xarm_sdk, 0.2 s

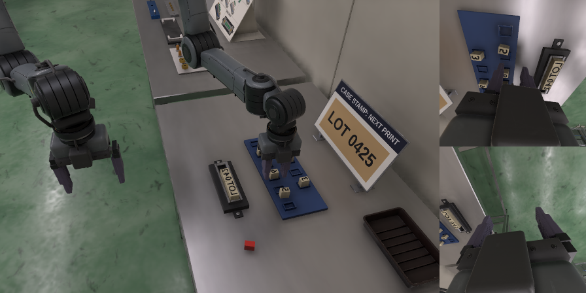R 489 -36 207, 0 0 -100, 0 -100 0, 94. L 460 388 84, -1 0 -100, -10 -99 0, 37. Base. Camera 1000 94 712, -72 19 -67, 26 97 0
right.set_servo_cartesian([489.0, -36.5, 206.9, 180.0, -0.1, 0.0])
right.set_gripper_position(850)
left.set_servo_cartesian([459.7, 388.2, 83.6, -179.9, 0.4, -6.0])
left.set_gripper_position(336)
base.move(0.0, 0.0, 0.0)

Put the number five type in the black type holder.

right.set_servo_cartesian([489.0, -36.4, 206.8, 180.0, 0.0, 0.0])
left.set_servo_cartesian([474.6, 408.5, 74.2, -180.0, 0.4, -7.3])
left.set_gripper_position(355)
